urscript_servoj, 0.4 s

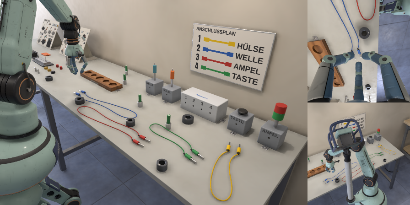R joints -56 13 111 -8 51 -99, 237 358 171, 0 0 -100, -94 33 0, 22, tips 0 -21 146, 16 9 145, -16 9 145. Torso joints 280. Base. Camera 125 -863 574, 38 80 -46, 91 -43 0
servoj([-0.9832, 0.2348, 1.9420, -0.1400, 0.8929, -1.7350])
rq_move(216)
set_thumb([0.000, -0.021, 0.146])
set_index([0.016, 0.009, 0.145])
set_middle([-0.016, 0.009, 0.145])
set_torso([0.280])
set_base([0.000, 0.000, 0.0000])

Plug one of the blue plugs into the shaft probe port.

servoj([-0.9991, 0.4248, 1.8489, -0.1537, 0.8000, -2.1181])
rq_move(199)
set_thumb([0.000, -0.024, 0.147])
set_index([0.020, 0.012, 0.147])
set_middle([-0.020, 0.012, 0.147])
